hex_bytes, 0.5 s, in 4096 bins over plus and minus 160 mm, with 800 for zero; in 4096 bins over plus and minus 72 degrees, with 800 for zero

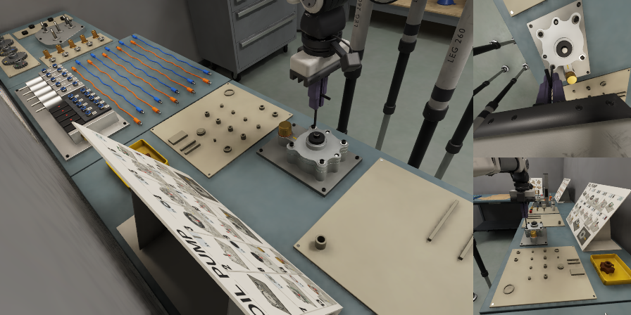R 121 400 541, 0 100 2, -81 1 -59, 4. Base. Camera 527, -9 71 70, 99 13 0

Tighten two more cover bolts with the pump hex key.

7FD8028067FE8016DEFFF800800800
